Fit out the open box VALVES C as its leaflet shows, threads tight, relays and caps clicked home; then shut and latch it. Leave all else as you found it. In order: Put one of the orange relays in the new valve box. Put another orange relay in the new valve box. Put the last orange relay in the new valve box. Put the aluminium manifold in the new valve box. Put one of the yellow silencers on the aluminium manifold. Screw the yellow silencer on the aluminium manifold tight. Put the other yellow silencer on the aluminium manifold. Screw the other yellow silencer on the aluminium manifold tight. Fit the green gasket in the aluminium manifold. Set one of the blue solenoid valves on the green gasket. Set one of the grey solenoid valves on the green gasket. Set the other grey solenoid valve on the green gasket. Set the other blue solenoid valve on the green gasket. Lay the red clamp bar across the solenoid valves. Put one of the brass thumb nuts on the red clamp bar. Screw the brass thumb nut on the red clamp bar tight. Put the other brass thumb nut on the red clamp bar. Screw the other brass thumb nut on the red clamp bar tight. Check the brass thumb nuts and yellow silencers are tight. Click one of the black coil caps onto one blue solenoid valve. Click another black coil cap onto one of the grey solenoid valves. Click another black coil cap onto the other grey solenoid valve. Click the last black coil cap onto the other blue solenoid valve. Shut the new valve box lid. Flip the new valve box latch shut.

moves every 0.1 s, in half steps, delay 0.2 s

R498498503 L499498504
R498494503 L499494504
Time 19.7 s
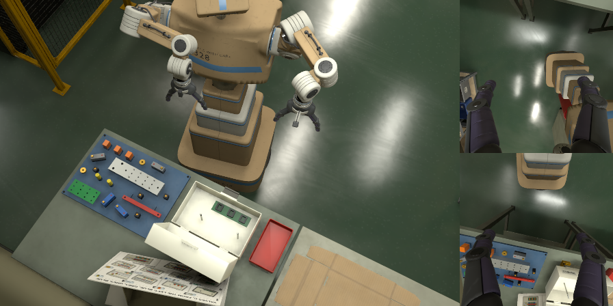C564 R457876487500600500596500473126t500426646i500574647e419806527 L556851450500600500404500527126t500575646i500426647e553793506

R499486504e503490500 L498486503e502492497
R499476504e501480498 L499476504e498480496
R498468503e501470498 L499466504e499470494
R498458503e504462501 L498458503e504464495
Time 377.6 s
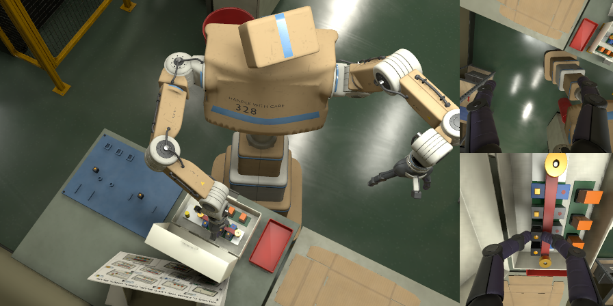C564 R489900370504600498549500587012t500485645i500514646e449805402 L616798372500600500400500508126t500575646i500426647e605741427

Rt500501500i500498500
R498496503t500498500i500502500
Rt500496500i500504500
Rt500495500i500506500
Rt500494500i500506500
Rt500497500i500504500
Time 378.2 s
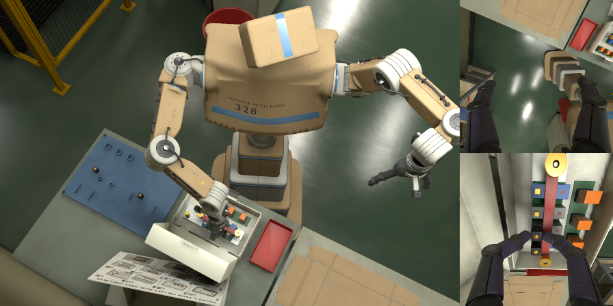C564 R489900370504600498549500587017t500483645i500516647e449805402 L616798372500600500400500508126t500575646i500426647e605741427

Rt500499500
hold
hold
R496486505
R490464507e490474503
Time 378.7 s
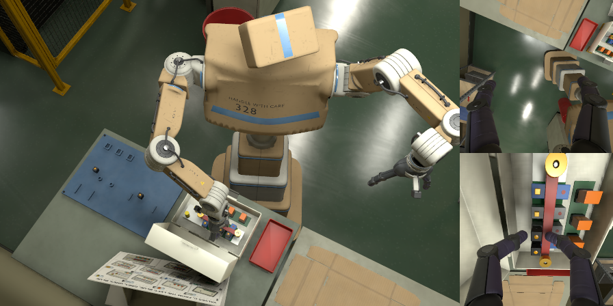C564 R489900370504600498549500587027t500478646i500522647e449805402 L616798372500600500400500508126t500575646i500426647e605741427

R466456519e468462509
R431468538502500501500e427472517
R406484552
R395494556
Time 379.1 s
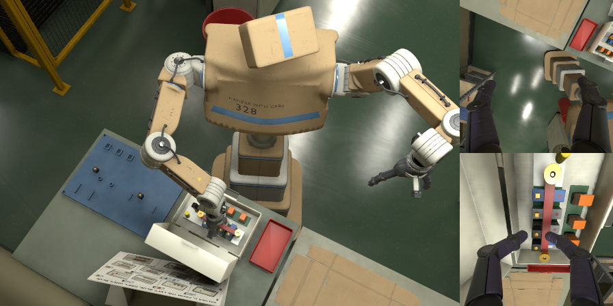C564 R486894371504600497549501587027t500478646i500522647e444800403 L616798372500600500400500508126t500575646i500426647e605741427

R394498558502498501500
R397498557
R397498557503500502500
R398502556e427496563
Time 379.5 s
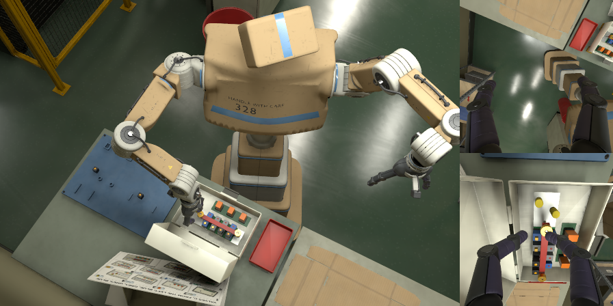C564 R464893383503600498548501588027t500478646i500522647e422798411 L615798372500600500400500508126t500575646i500426647e605741426

R397510557
R398520556500498503500
R403530555502498504500
R407536553
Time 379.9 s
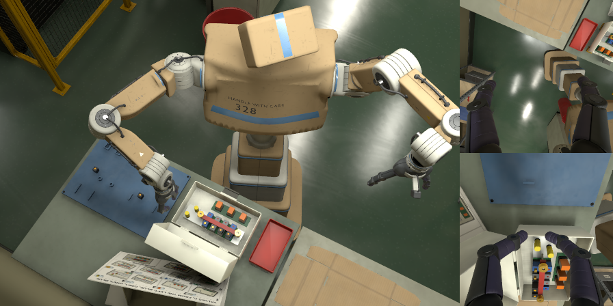C564 R441894395503600498548500588027t500478646i500522647e404798427 L615798372500600500400500508126t500575646i500426647e605741426

R410540550
R418540546500500503500
R434536538
R459530524
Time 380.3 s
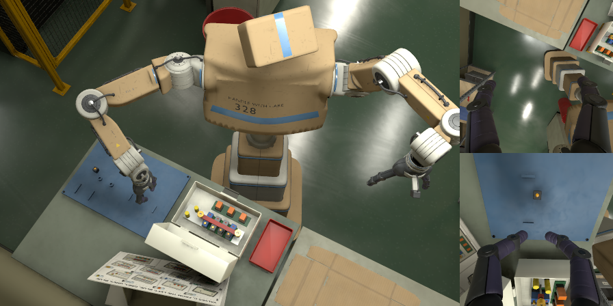C564 R420902406501600500547500588027t500478646i500522647e393803444 L615798372500600500400500508126t500575646i500426647e605741426

R482520511
hold
R503500502
R503498502
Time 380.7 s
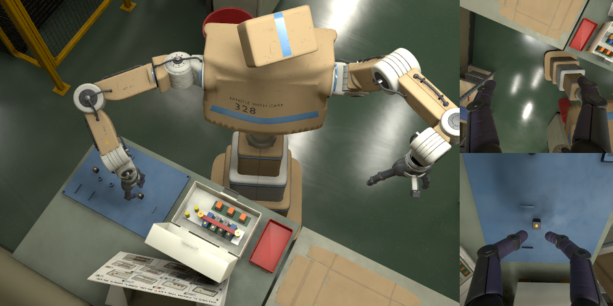C564 R409909411501600500547500588027t500478646i500522647e390806450 L615798372500600500400500508126t500575646i500426647e605741426

hold
hold
hold
R504496501
R507496500
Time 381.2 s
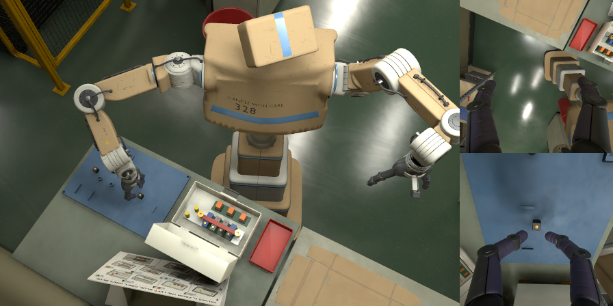C564 R409910412500600500547500588027t500478646i500522647e390806450 L615798372500600500400500508126t500575646i500426647e605741426

hold
hold
hold
R500512503500502500500
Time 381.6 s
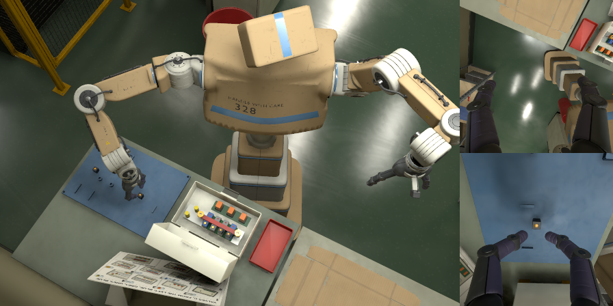C564 R410910411500600500547500588027t500478646i500522647e390806450 L615798372500600500400500508126t500575646i500426647e605741426

R500530503e506520489
R502536501500502500500e507528488
R502532501t500504500i500495500
R500528503
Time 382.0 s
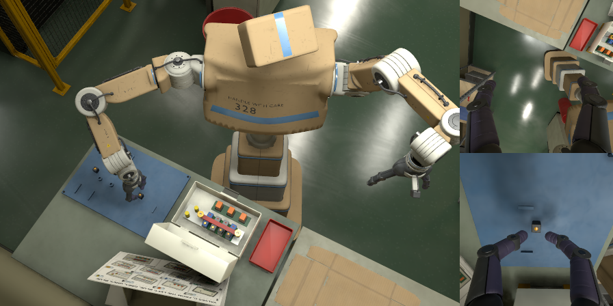C564 R410914412500600500548500588027t500478646i500522647e391809449 L615798372500600500400500508126t500575646i500426647e604741426

R502522504i500495500
R503512502t500504500i500495500
Rt500504500i500496500
hold
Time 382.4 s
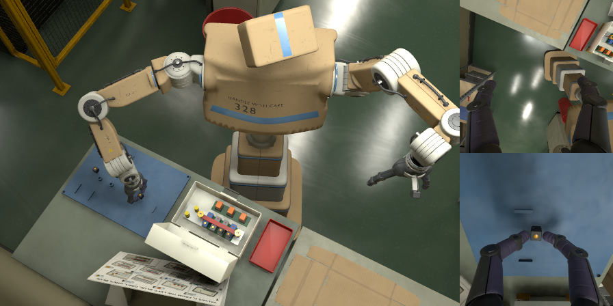C564 R410921412500600500549500587019t500482646i500517647e392812447 L615798372500600500400500508126t500575646i500426647e604741426

Rt500507497i500487495
Rt500516492i500474486
Rt500519490i500470483
Rt500517492i500473486
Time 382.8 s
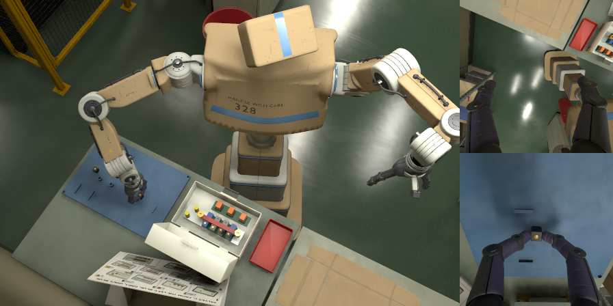C564 R410921411500600500549500587014t500484646i500515647e392813447 L615798372500600500400500508126t500575646i500426647e604741426

Rt500519492i500472486
R503492502t500520491i500471485
R511468498
R523442490
R552430474t500518491i500472485
